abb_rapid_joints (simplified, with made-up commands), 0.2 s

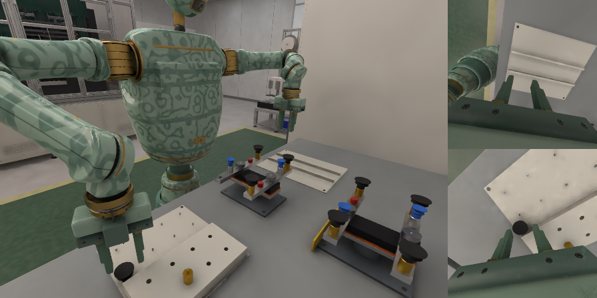R joints 103 69 -123 100 -113 75 -151, 428 -421 51, 0 0 -100, 35 94 0, 41. L joints 106 65 -107 129 118 -97 4, 366 270 151, 0 0 -100, 100 1 0, 37. Torso joints 366. Base. Camera 754 -508 393, -63 67 -38, 72 69 2
T_ROB_R: MoveAbsJ [103.3,69.3,-123.3,99.7,-112.7,74.8,-150.7], v10, fine, tool0;
T_ROB_R: g_MoveTo 41.2;
T_ROB_L: MoveAbsJ [105.7,64.6,-107.2,128.6,117.9,-97.5,3.6], v10, fine, tool0;
T_ROB_L: g_MoveTo 36.8;
Set_torso [365.9];
Set_base [0.0,0.0,0.0];

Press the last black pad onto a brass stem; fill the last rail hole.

T_ROB_R: MoveAbsJ [103.0,69.6,-123.4,99.4,-112.9,74.4,-150.9], v30, fine, tool0;
